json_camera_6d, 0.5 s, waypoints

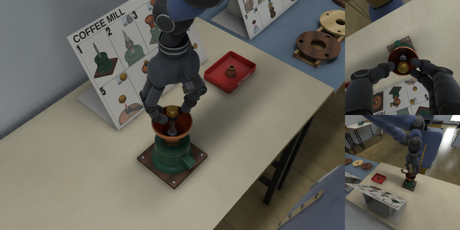R 2 -14 872, 0 64 77, -94 25 -21, 39, tips 0 -32 177, 15 30 178, -15 30 178. Camera 873, 0 -64 -77
{"arm": {"position": [0.002, -0.014, 0.872], "rotation": [0.329, 0.725, -0.606, -0.944, 0.252, -0.212], "gripper": 0.039, "thumb": [0.000, -0.032, 0.177], "index": [0.015, 0.030, 0.178], "middle": [-0.015, 0.030, 0.178]}}

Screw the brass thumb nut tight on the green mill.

{"arm": {"position": [0.001, -0.015, 0.873], "rotation": [0.962, 0.208, -0.175, -0.272, 0.737, -0.618], "gripper": 0.039, "thumb": [0.000, -0.032, 0.177], "index": [0.015, 0.029, 0.177], "middle": [-0.015, 0.030, 0.178]}}
